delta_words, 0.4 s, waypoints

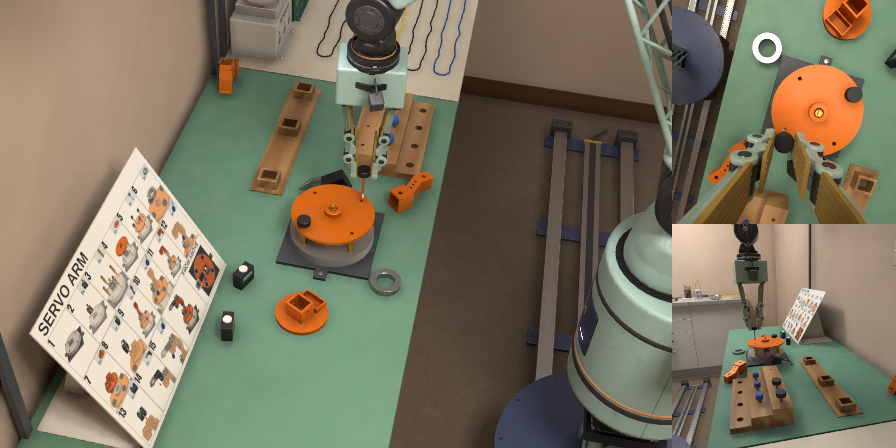R 96 1171 1337, 0 100 0, -100 0 6, 24. Base. Camera 1339, 3 71 71, 100 -4 0

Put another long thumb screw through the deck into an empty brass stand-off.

R left 1 down 4 away 1 tipaway 0 close 10 B500500501
